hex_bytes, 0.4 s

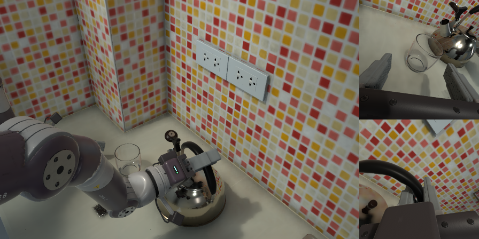R 70 532 519, 86 0 50, 26 -86 -44, 18. L -224 648 646, 94 31 15, 24 -28 -93, 94. Camera 1567, 0 63 78, 100 1 0

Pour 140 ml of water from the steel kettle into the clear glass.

7FF801800800800800FFA7E48208766D581EADD000
